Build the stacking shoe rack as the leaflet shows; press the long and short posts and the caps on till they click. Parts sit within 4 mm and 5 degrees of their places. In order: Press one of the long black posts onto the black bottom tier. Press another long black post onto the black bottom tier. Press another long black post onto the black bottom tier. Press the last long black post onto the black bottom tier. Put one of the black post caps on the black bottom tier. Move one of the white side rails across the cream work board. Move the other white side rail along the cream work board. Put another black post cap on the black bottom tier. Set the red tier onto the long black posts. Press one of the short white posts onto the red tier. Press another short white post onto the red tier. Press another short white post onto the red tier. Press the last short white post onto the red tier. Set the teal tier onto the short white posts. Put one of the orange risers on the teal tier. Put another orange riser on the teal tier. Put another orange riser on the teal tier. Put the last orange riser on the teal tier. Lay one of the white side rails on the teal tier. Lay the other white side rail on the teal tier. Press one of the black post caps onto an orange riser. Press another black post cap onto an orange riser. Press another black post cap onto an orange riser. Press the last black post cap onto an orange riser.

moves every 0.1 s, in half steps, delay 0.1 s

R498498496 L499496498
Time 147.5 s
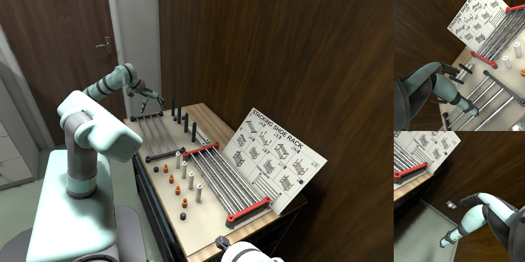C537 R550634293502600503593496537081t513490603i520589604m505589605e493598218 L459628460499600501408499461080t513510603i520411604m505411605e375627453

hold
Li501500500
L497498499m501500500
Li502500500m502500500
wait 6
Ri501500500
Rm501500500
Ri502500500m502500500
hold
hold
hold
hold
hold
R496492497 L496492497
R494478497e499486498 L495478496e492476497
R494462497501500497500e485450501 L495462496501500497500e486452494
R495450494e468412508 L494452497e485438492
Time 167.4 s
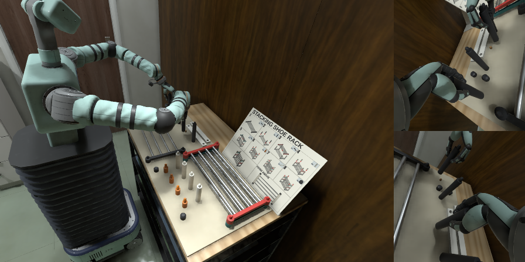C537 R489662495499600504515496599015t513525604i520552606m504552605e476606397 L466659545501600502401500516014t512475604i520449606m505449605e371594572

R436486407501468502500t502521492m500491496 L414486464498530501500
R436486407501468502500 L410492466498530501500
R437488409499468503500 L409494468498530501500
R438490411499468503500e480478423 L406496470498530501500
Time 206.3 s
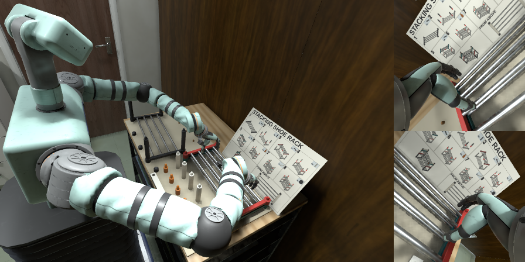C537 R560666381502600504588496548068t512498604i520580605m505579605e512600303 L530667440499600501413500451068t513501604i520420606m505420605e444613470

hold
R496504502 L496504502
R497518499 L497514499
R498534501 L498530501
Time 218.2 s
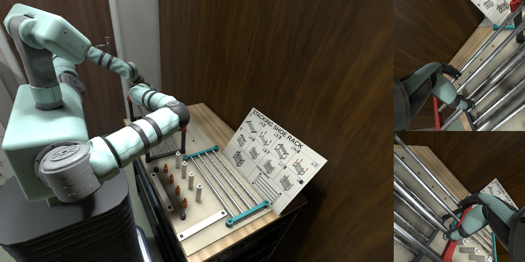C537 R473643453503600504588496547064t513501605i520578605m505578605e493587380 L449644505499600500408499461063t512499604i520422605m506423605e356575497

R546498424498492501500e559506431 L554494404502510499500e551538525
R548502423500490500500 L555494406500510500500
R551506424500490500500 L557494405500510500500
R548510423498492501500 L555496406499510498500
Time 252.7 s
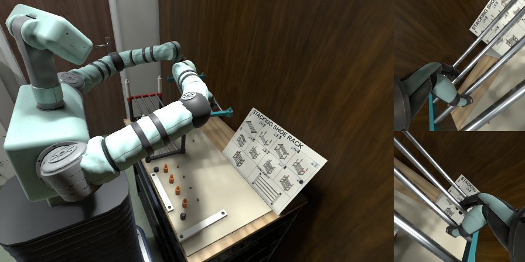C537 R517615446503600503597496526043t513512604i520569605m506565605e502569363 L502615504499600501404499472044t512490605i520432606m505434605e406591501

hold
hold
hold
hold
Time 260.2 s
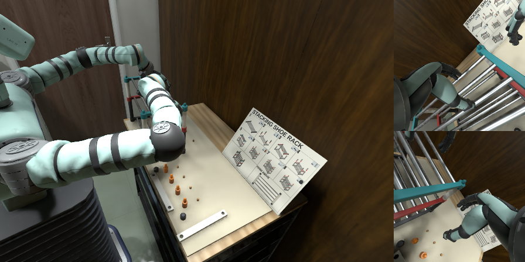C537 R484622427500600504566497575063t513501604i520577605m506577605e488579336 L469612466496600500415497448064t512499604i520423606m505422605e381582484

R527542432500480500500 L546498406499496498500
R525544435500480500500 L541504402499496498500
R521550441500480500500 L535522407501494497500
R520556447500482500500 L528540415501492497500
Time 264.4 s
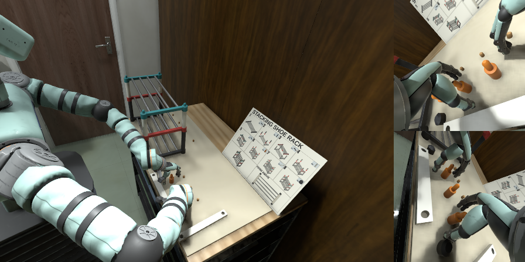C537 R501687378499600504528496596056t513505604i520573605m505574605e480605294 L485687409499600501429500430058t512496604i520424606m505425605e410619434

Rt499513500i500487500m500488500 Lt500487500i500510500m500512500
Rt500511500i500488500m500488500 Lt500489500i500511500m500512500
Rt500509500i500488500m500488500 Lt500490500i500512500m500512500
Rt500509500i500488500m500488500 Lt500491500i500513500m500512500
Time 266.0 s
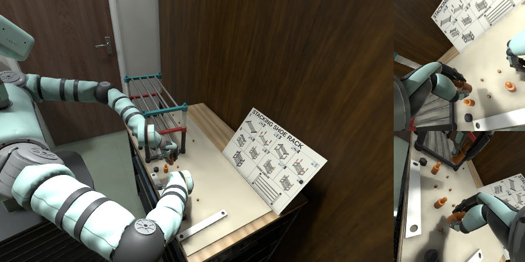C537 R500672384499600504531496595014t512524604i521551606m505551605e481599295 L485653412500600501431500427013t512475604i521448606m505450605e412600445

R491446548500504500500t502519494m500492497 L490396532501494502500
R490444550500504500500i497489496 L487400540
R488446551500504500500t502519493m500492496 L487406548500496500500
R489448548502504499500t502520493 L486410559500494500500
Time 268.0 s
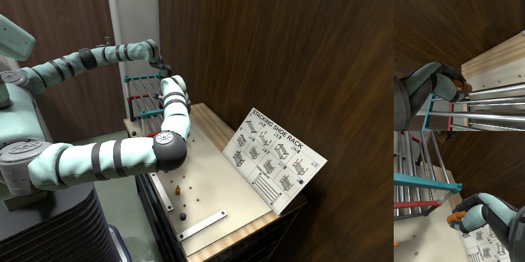C537 R494617438500600505547496588013t513525604i521551606m505551605e488581342 L469611506499600501444500417013t513475604i521448606m505450605e381584485

R497460556502504499500 L471494601502496499500
R496462554502504499500 L467488601501496497500
R497464551502504499500 L463482598501494497500
R499472546502504499500 L458480592
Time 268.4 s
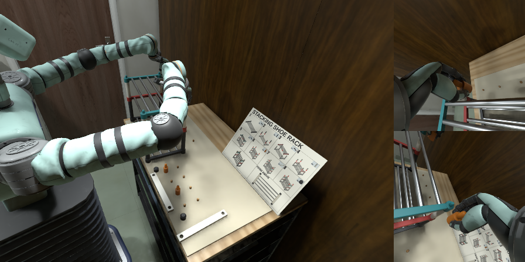C537 R494609451500600505550496587013t513525604i521551606m505551605e484578355 L462609529500600501447500415013t513475604i521448606m505450605e378584487

R500480538502504499500 L457482586502496499500
R500488530 L464488573i497514494m500508496
R499494523502502499500 L472496555503496501500
R500498513 L480502535
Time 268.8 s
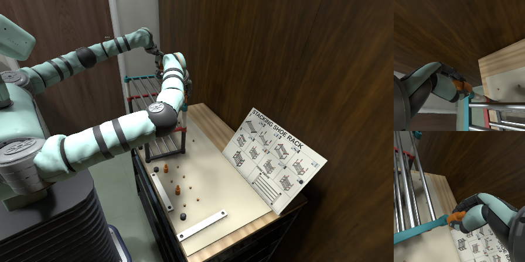C537 R494607459500600505551495586013t513525604i521551606m505551605e480577363 L454608546500600501449500414013t513475604i521448605m505450605e378583486

R500502504501502497500 L489504517
L495502503
hold
hold
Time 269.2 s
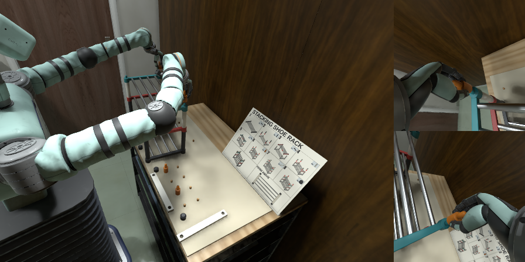C537 R494608460501600506552495585013t513525604i521551606m505551605e480577364 L453609549500600501449501414013t513475604i521448605m505450605e378583486

Rt502521492i496486495m500490496 L497498495
hold
R500498496 L498498492
R501498493 L497498490
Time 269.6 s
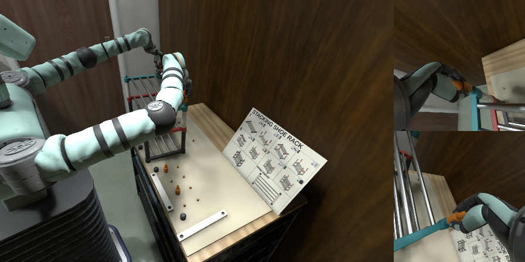C537 R494608460501600506552495585014t513525604i520552606m505551605e480577364 L453609549500600502449501414013t513475604i521448605m505450605e378583486

hold
L496496493
hold
hold
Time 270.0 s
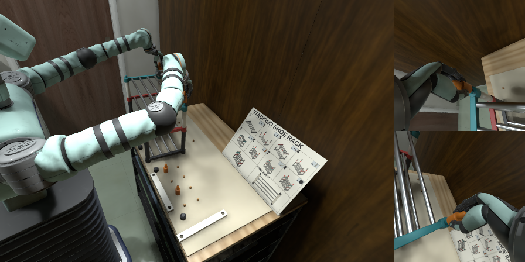C537 R495608459501600506552495585014t513525604i520552606m505551605e480577363 L453609548500600502449501414013t513475604i521448605m505450605e377583487

R500498496506500503500 L495494498502500499500
R500500496511500503500 L492492497504500498500
R500498496508500503500 L494496497
R497500495 L495500496
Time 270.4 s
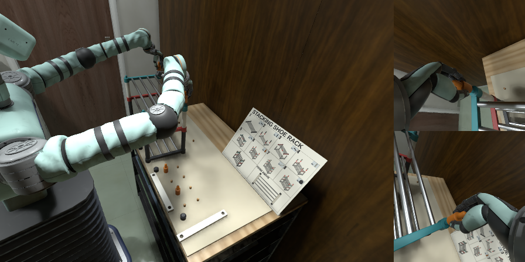C537 R495608459499599511552491585014t513525604i520552606m505551605e481578361 L452609548500600503449503414013t513475604i521448605m505450605e376584488

R500508496t501521492 L498508496
R501516497 L498514496
R501518497 L496518497
R498516496 L496516497
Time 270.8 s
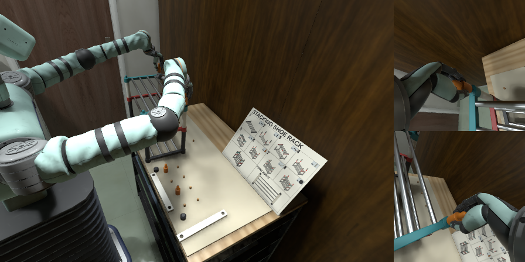C537 R495611459499599511552491585014t512525604i520551606m505551605e482580361 L452612549500600503449503414013t513475604i521448605m505450605e375586488

R497512495 L498510496
R498506496 L497506495
hold
Li496515494
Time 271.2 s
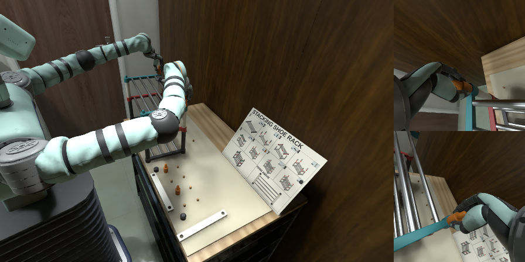C537 R495613459499599511552491585014t512525604i520552606m505551605e482581361 L452614548500600503449503414013t513475604i521448605m505450605e374587489

hold
hold
Rt500511497i499493498m500495498 L498496496502500499500t501489497i499508498m500504499
R498498496t499500500i500499500m500499500 L498494496t499500500i501500500m501500500
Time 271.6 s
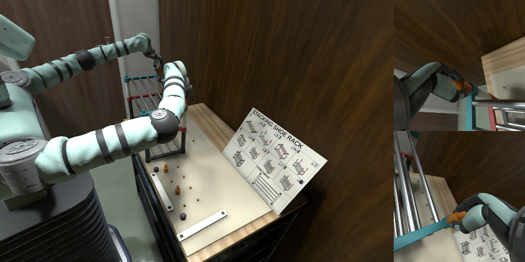C537 R495613459499599511552491585014t512525604i520552606m505551605e482581361 L452614548501600503449503414013t513475604i519447606m504450605e374587489

R498496496t500499500i500501500m500501500 Lt499501500i501499500m500499500
Rt500499500i499502500m500501500 Lt500501500i501499500m500498500
Rt500498500i499502500m500502500 Lt500501500i500498500m500498500
Rt500498500i500502500m500503500 L497494495t500502500i500498500m500497500
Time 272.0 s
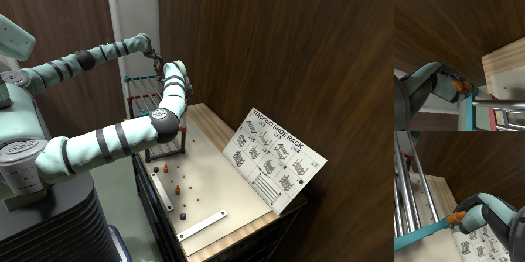C537 R495613459499599511552492585019t512523604i520554606m505553606e482581361 L452614549501600504449503414018t513477604i521445606m505448605e374587489

R498490496t501491500i500510499m500510499 L498484496t500508500i500491499m500490500
R498482496t501490500i500512499m500512499 L500472496t500510500i500490499m500487500
R498476496t501493500i500509499 L502458490t500508500
R500474496 L504448482500502500500t500504500
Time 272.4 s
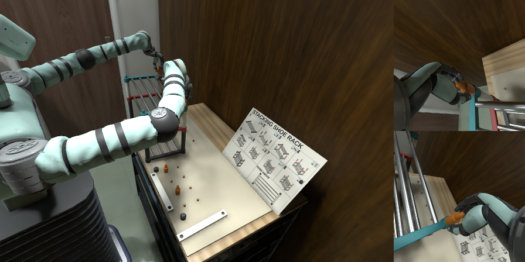C537 R495610459499599511552491585038t512514604i520565605m505564605e482580361 L453609548501600504449503414037t513486604i521436605m505436605e376584488

R505484493 L508450460500504500500m501498500e503472494
R510498488 L514458436500506500500e496480500
R518514482500498500500m501500500 L517468417498506501500
R525530474499496498500 L523478402498506501500
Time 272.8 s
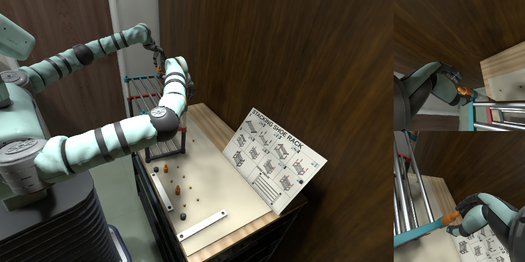C537 R497610457499599511552492585040t513513604i520566605m505566605e483580359 L456600536501600503446503416040t513487604i521434605m506434605e374580488

R528546463499496498500 L523488398498506501500
R528556454500496500500 L521498394498506501500
R521558449498496501500 L516504392498508501500
R510560445498496501500 L511504391498508501500
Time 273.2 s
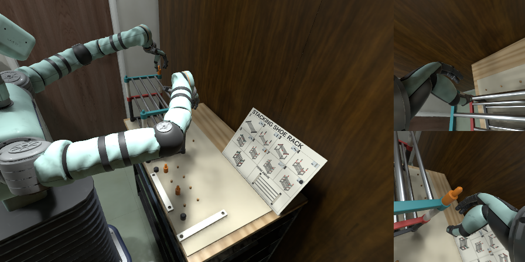C537 R503622448499600510549492587040t513513604i520566605m506566605e487587350 L461600514501600503442503419040t513487604i521434605m506434605e373580488

R495560444500496500500e513526448 L507506393498506501500
R484558443500496500500 L505508393498506501500
R477556442498496501500 L505510393496508502500
R471552441 L504512394496508502500
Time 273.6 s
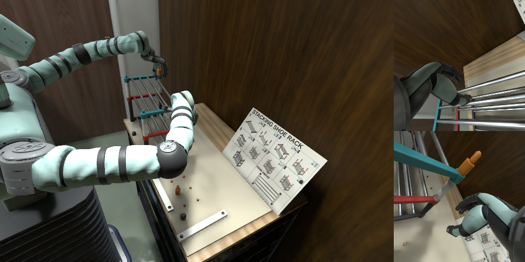C537 R501636436499600510546492588040t513513604i520566605m506566605e489592337 L463602491500600503438502422040t513487604i521434605m506434605e375579487

R467552441497498499500 L502512395498506501500
R465552442497496499500 L500514396498506501500
R467552441498494501500 L501514394496508502500
R469552440496494502500 L504514394496506502500
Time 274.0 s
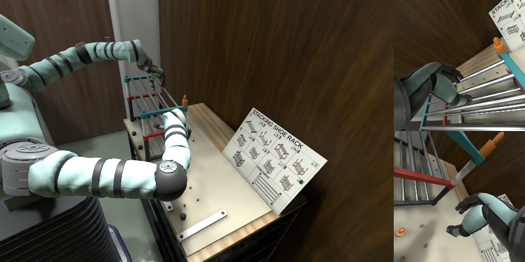C537 R494648423499600509544492590040t513513604i520566605m506566605e489597325 L464606468500600502434501425040t513487604i521434605m506434605e381576483

R467550441496494502500 L505514393498506501500
R468548442497494499500 L505518393498508501500
R469550444497492499500 L505524401498508501500
R470552443497492499500 L504534408497506499500
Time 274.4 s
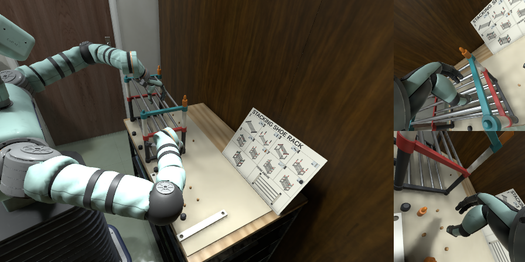C537 R487660410499600507539494592040t513513604i520566605m506566605e488602314 L466610445499600502430500429040t513487604i521434605m506434605e391574475

R472550447497492499500 L505550419497506499500
R475548452496492502500 L502560431498508501500
R480542465496494502500 L502562456500508500500
R485534476497496499500 L501558479e513548495
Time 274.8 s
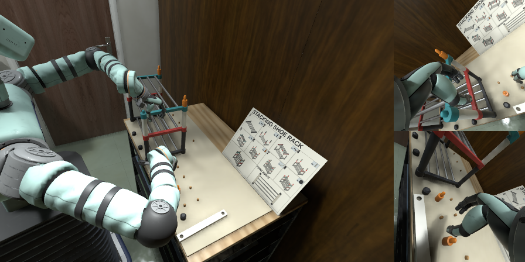C537 R482670400499600505534496594040t513513604i520566605m506566605e485606306 L468623430499600501427500432040t513487604i521434605m506434605e398579468

R491524487 L497542495497502499500
R495514494500498500500 L495526498497502499500
R496506497 L496512500
L497500499
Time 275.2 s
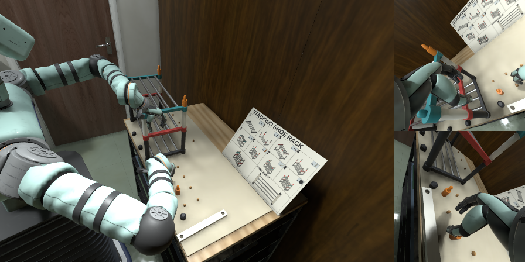C537 R482675398499600505533496594040t513513604i520566605m506566605e484608305 L468630429499600500426500433040t513487604i521434605m506434605e399585469

hold
hold
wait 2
R496496502 L496496502
R496496505 L497496506
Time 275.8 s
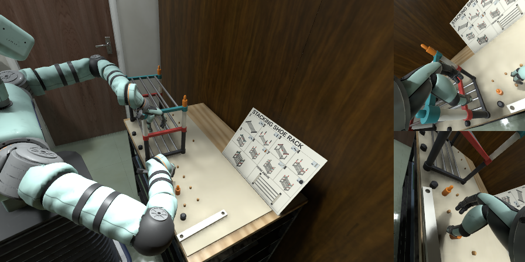C537 R482675398499600505533496594040t513513604i520566605m506566605e484608305 L468630429499600500426500433040t513487604i521434605m506434605e399585469

hold
hold
hold
L496496500 B500497501
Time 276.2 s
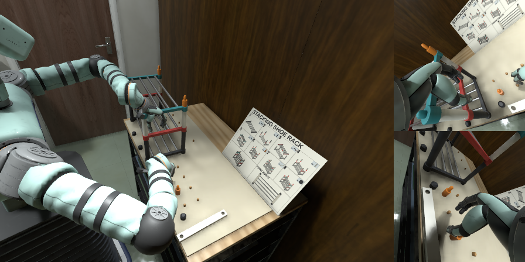C537 R481675398499600505533496594040t513513604i520566605m506566605e484608305 L468630430499600500426500433040t513487604i521434605m506434605e399585469

B502487505
B506473511
B508464515
B507466514
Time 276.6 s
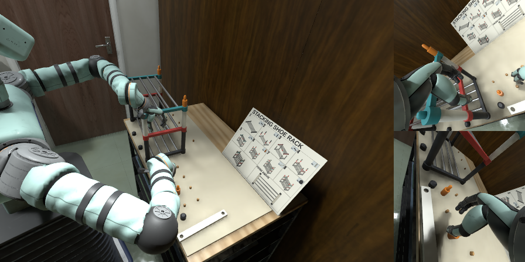C537 R486674397499600504531496595040t513513604i520566605m506566605e494608302 L471630428500600500427500431040t513487604i521434605m506434605e404585463

B505477509
hold
L477492516499500498500
L480494513
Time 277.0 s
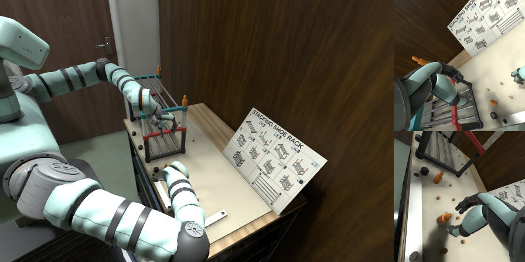C537 R494675392498600505529496596040t513513604i520566605m506566605e500608301 L479630423499600501429500430040t513487604i521434605m506434605e406584461

hold
hold
hold
L503498496
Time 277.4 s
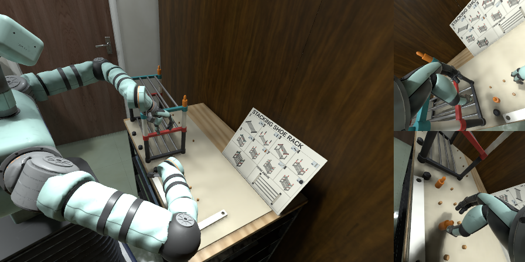C537 R492675393499600505528496596040t513513604i520566605m506566605e500608301 L477630425499600500429500430040t513487604i521434605m506434605e407585460

hold
hold
hold
R496496500 L497508499
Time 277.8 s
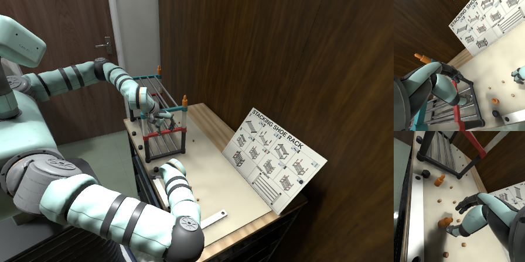C537 R492675393499600505528496596040t513513604i520566605m506566605e500608301 L477630425499600500429500430040t513487604i521434605m506434605e406585460

R496496497 L498524496
L496550497
R494498501 L492576497
L485592497
